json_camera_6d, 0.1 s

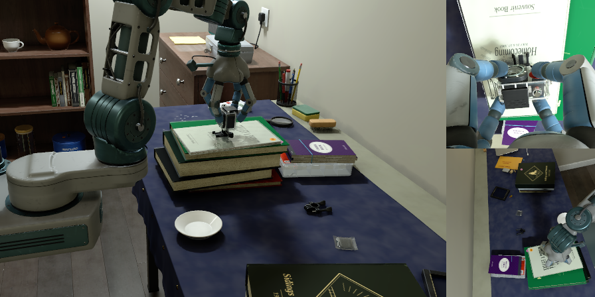R 9 -95 1283, -4 91 42, 47 -35 81, 57, tips 0 -37 156, 34 0 156, 0 39 157, -42 0 157. Camera 634, 4 -91 -41
{"arm": {"position": [0.009, -0.095, 1.283], "rotation": [-0.880, -0.228, 0.417, 0.474, -0.353, 0.807], "gripper": 0.057, "thumb": [0.000, -0.037, 0.156], "index": [0.034, 0.000, 0.156], "middle": [0.000, 0.039, 0.157], "ring": [-0.042, 0.000, 0.157]}}

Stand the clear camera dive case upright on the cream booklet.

{"arm": {"position": [0.009, -0.091, 1.285], "rotation": [-0.881, -0.229, 0.415, 0.472, -0.348, 0.810], "gripper": 0.110, "thumb": [0.000, -0.074, 0.162], "index": [0.100, 0.001, 0.153], "middle": [0.001, 0.075, 0.162], "ring": [-0.101, 0.001, 0.153]}}
